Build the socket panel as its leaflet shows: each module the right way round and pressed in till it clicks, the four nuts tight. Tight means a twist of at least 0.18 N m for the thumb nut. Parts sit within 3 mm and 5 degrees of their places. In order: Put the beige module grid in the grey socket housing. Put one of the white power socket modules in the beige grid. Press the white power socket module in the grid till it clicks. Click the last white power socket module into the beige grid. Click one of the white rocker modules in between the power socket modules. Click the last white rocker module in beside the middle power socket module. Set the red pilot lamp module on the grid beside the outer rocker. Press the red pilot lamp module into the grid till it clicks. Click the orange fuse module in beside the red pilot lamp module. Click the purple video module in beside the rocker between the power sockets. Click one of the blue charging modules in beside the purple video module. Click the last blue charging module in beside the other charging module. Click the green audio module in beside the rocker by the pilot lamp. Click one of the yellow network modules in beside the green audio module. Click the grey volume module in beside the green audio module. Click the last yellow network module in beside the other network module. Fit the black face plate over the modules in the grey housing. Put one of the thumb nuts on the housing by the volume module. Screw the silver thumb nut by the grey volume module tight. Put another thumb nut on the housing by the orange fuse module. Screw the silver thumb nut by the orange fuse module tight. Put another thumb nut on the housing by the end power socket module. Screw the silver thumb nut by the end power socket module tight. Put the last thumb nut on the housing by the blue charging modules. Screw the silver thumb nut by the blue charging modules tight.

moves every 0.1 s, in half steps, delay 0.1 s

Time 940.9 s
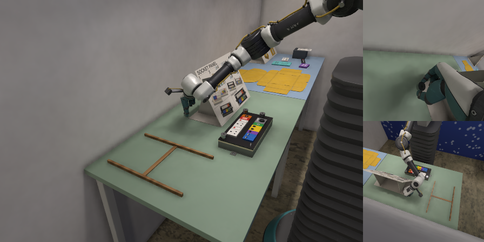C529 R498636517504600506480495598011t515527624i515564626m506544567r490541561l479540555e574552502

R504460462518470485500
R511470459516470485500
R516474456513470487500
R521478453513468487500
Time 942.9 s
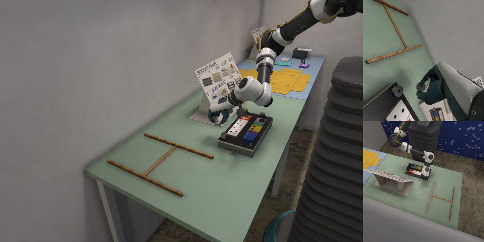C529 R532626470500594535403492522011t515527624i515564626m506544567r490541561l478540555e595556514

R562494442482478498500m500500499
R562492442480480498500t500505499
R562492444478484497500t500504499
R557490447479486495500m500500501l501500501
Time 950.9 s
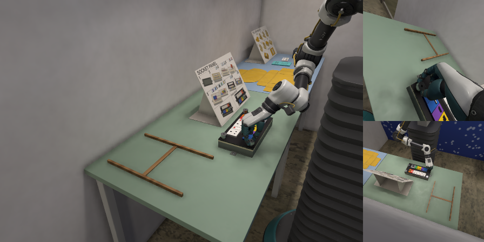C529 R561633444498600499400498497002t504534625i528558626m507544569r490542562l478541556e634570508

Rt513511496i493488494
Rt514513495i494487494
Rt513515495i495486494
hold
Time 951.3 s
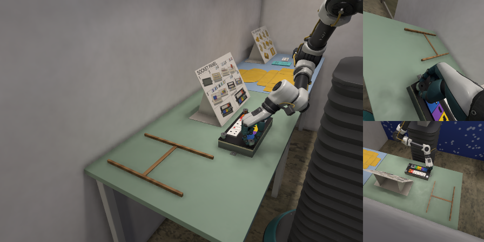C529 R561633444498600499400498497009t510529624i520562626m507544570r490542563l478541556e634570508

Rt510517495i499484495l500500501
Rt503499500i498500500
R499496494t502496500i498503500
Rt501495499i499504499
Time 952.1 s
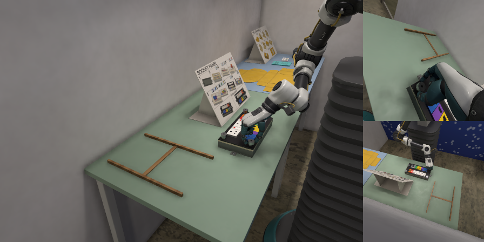C529 R561633444498600499400498497015t509525624i522566625m507544570r490542563l478541557e634570508

Rt495509500i505491500
Rt504512499i497489498
Rt511515498i492485495
Rt513510499
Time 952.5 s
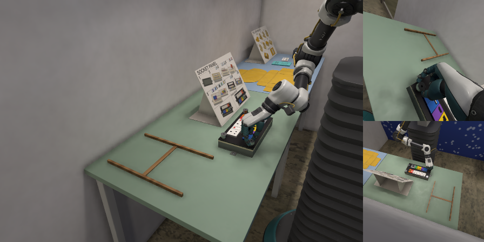C529 R561633444498600499400498497001t502535624i529558625m507544570r490542563l478541557e634570508

Ri494488496
Rt513509498i494488495
Rt512510497i493488495
Rt512511496
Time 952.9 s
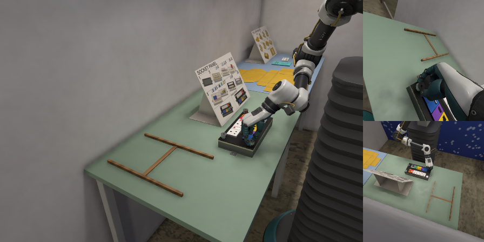C529 R561633444498600499400498497003t505533625i527559626m507544570r490542563l478541557e633570508

Rt512512496i493487494
Rt512514495i494486494
Rt511515495
Rt509516495
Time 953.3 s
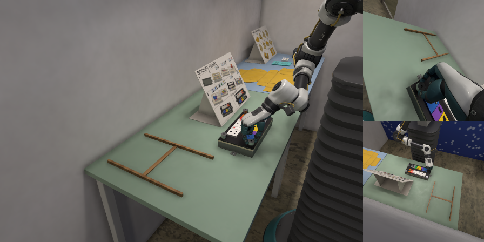C529 R561633444498600499400498497008t512530625i518562626m507544570r490542563l478541557e634570508

Rt503499500i498501500
Rt502497500i499503500
Rt501495500i499505500
Rt499496499i501503499
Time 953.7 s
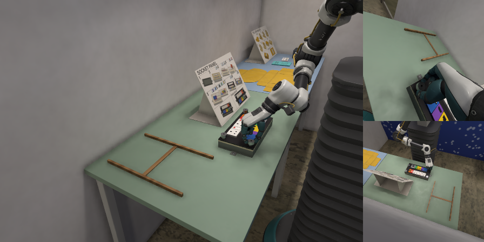C529 R561633444498600499400498497012t516527625i515565626m507544570r490542563l478541557e634570508

Rt492499500i507501500
Rt486503500i513497500
Rt485507500i514493500
Rt491509500i508492500
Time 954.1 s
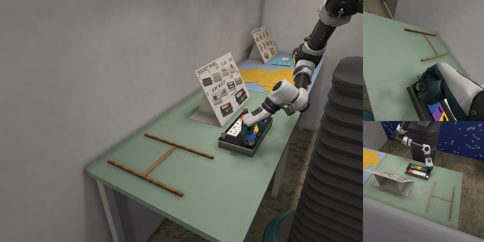C529 R561633444498600499400498497014t506526625i525565625m507544570r490542563l478541557e634570508

Rt501511499i500490498
Rt509514498i493487496
Rt511514498i492486495
Rt513508499i494489496
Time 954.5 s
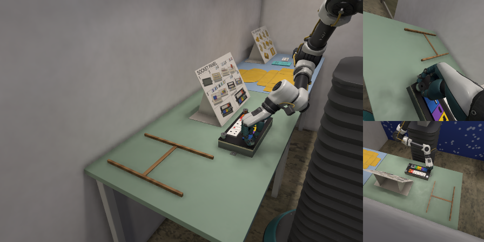C529 R561633444499600499400498497000t502535624i528557625m507544570r490542563l478541557e634570508

Ri495489496
Rt513509498i494489496
Rt513511497i493489495
Rt513512496
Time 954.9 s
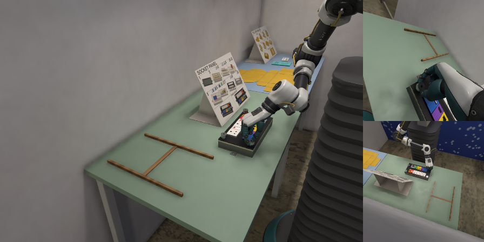C529 R561633444498600499400498497004t505532625i525559626m507544570r490542563l478541557e633570508

Rt513514495i495487494
Ri496486495
Rt511516495
hold
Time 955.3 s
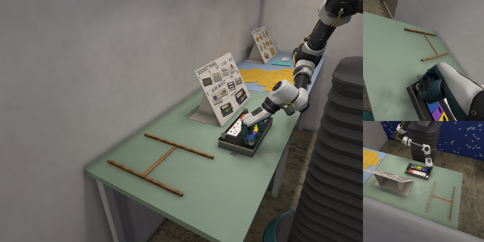C529 R561633444498600499400498497009t512529625i518562626m507544570r490542563l478541557e634570508

Rt504499500i498502500
Rt503496499i498505499
Rt501496499
Rt495498499i504503499
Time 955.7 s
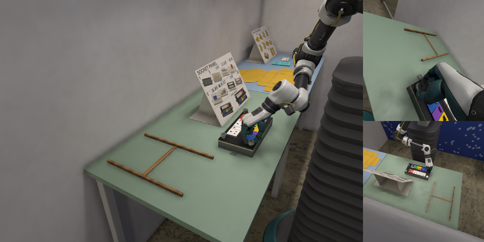C529 R561633444498600499400498497013t516526624i516565625m507544570r490542563l478541557e634570508

Rt488501500i510499500
Rt485506500i514494500
Rt488508500i511492500
Rt497510500i504491500
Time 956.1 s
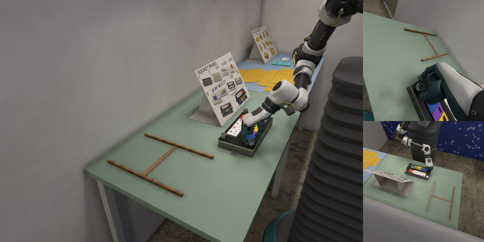C529 R561633444498600499400498497011t503528624i528563625m507544570r490542563l478541557e634570508

Rt506512499i496488497
Rt511514498i492485495
Rt513509499i493489496
hold
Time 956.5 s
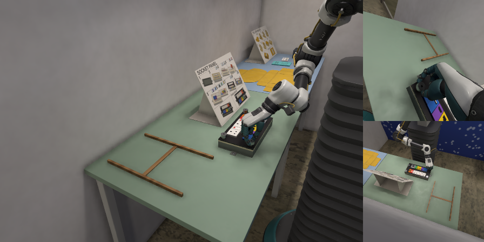C529 R561633444499600499400498497001t502535624i528557625m507544570r490542563l478541557e634570508

Rt513509498i494489495
Ri494489495
Rt513512496i493488494
Rt513513496
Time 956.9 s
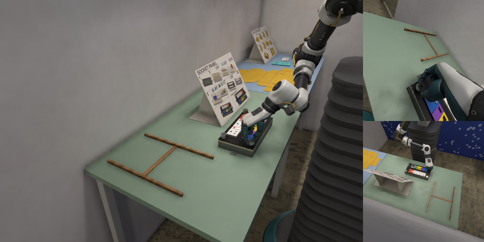C529 R561633444498600499400498497005t505532625i525559625m507544570r490542563l478541557e633570508

Rt513514495i494487495
Rt512516495
hold
Rt505501499i499501500
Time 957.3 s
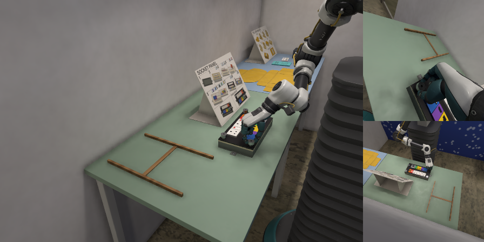C529 R561633444499600499400499497010t513528625i516562625m507544570r490542563l478541557e634570508

R501498496t503497499i499504500
Rt502496500i499505500
Rt498498500i502503500
Rt490500500i508500500
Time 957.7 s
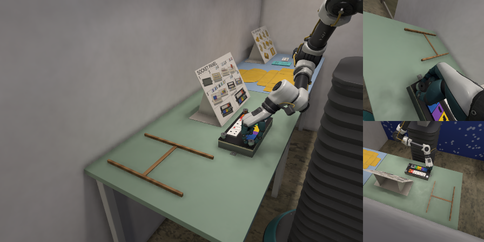C529 R561633444498600499400498497015t517525624i515567625m507544570r490542563l478541557e634570508

Rt485505500i513496500
Rt485508500i513493500
Rt493509500i507492499
Rt503511499i499489498
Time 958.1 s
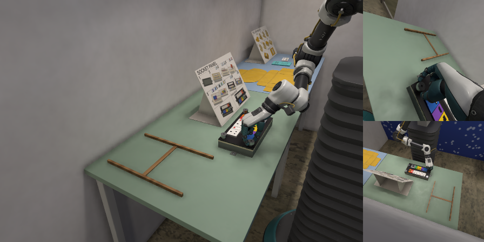C529 R561633444498600499400498497009t500530625i529562626m507544570r490542563l478541557e634570508

Rt510514498i493486496
Rt512514498i492485495
Rt513508499i493488496
hold
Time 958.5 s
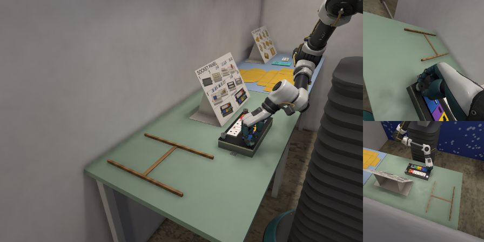C529 R561633444498600499400498497001t502536624i528558626m507544570r490542563l478541557e634570508

Rt514509498i494488495
Rt513510497i494487494
Rt513512496i494487494
Rt513513495i495486494
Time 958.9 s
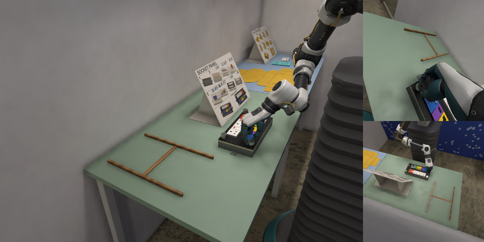C529 R561633444498600499400498497006t507532625i523561626m507544570r490542563l478541557e634570508

Rt512514495i496485494
Rt511515495
Ri500484495
Rt504497500i499502500
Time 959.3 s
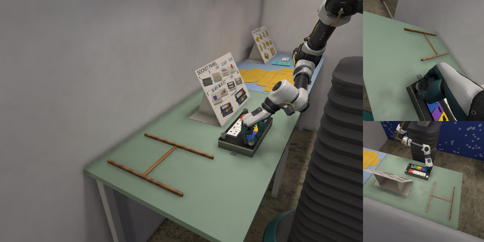C529 R561633444498600499400498497009t514530624i516563625m507544570r490542563l478541557e634570508

Rt503495500i499505500
Rt500495500i500504500
Rt494498500i506501500
Rt487502500i512497500
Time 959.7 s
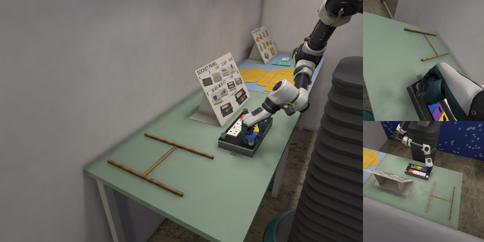C529 R561633444498600499400498497016t516525624i515567626m507544570r490542563l478541557e634570508

Rt484507500i514494500
Rt490508499i510493499
Rt499510499i502491498
Rt508513499i495487497
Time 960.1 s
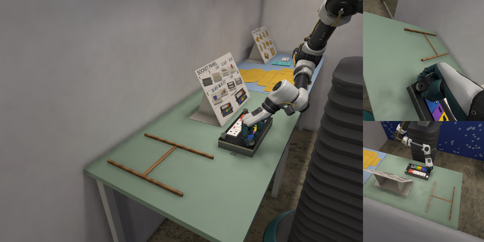C529 R561633444498600499400498497006t500531624i530560625m507544570r490542563l478541557e634570508

Rt511514498i492485495
Rt512509499i493488496
Rt513508499
Rt513509498i494489495
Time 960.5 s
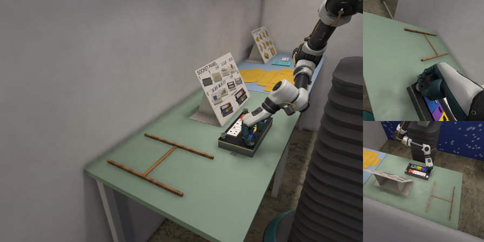C529 R561633444498600499400498497001t503534624i528558625m507544570r490542563l478541557e634570508

Rt513510497i494488495
Rt513512496i493488494
Ri493487494
Rt511514495
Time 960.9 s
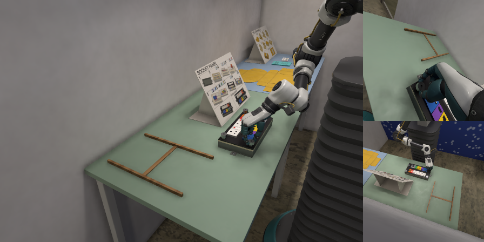C529 R561633444498600499400498497007t509531625i522561626m507544570r490542563l478541557e634570508

Rt510516495i497485495
hold
Rt503499500i498501500
Rt502496500i499504500
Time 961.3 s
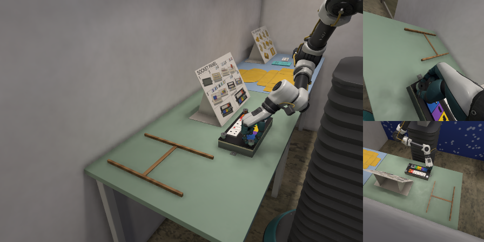C529 R561633444498600499400498497009t515529625i516563626m507544570r490542563l478541557e634570508

Rt501495500i499504500
Rt497497499i503503499
Rt489501500i509500500
Rt485505500i514495500
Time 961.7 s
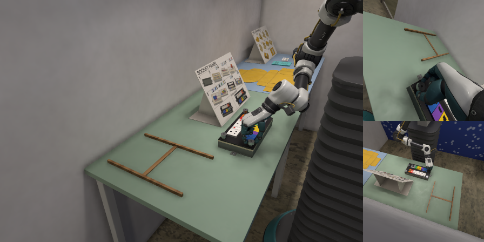C529 R561633444498600499400498497016t514525624i517567625m507544570r490542563l478541557e634570508

Rt486508500i513493500
Rt495509499i505491499
Rt505512499i497489498
Rt511514498i492485496
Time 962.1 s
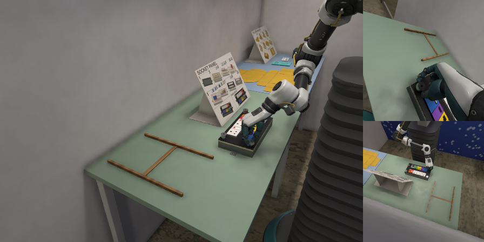C529 R561633444498600499400498497003t500533624i530559625m507544570r490542563l478541557e634570508

Rt513509499i493488496
hold
Rt513509498i494489495
Ri494489494
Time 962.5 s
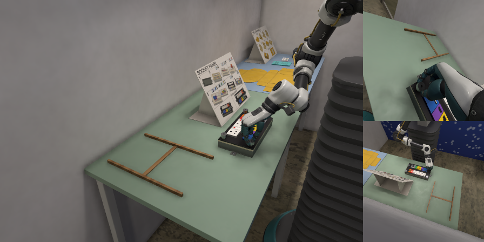C529 R561633444498600499400498497002t504534625i527558626m507544570r490542563l478541557e634570508

Rt513511496i493488494
Rt513512496
Rt513514495i494486495
Rt512515495
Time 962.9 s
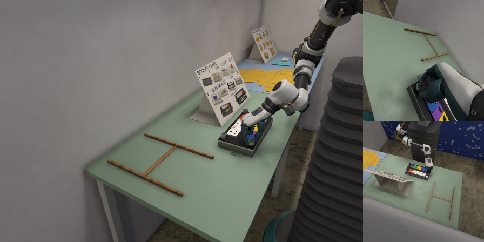C529 R561633444498600499400498497008t509530624i522561625m507544570r490542563l478541557e634570508

hold
Rt504500500i497500500
Rt503498500i498503500
Rt502496499i498504499
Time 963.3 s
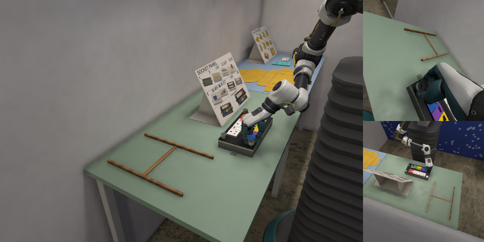C529 R561633444498600499400498497012t515527625i516564626m507544570r490542563l478541557e634570508

Rt499497499i501503499
Rt492499500i507501500
Rt486504500i513497500
Rt485507500i514494500
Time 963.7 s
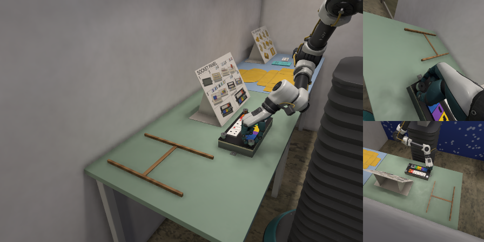C529 R561633444498600499400498497016t511524624i519567625m507544570r490542563l478541557e634570508

Rt491509500i508492500
Rt501511500i500490499
Rt509514498i494486496
Rt512514498i492485495
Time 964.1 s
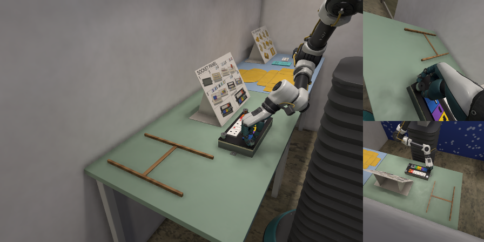C529 R561633444498600499400498497002t501534625i530558625m507544570r490542563l478541557e634570508

Rt513509499i493488496
R501498496t513509499
Rt513510498i494488495
Rt514511496i494488494
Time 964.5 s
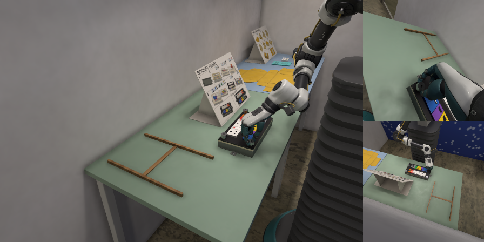C529 R561633444498600499400498497003t504533625i527559626m507544570r490542563l478541557e634570508

Ri494487494
Rt514513495i494487494
Rt513515495i494486494
Rt512516495
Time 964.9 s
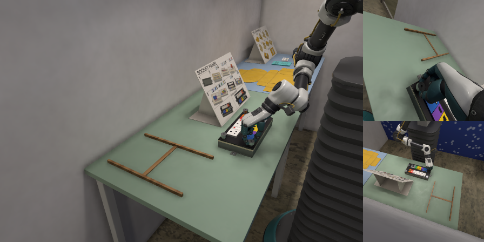C529 R561633444498600499400498497008t509530624i520562626m507544570r490542563l478541557e634570508

Ri500485495
Rt503499500i500501500
Rt502495500i499504500
Ri499504500
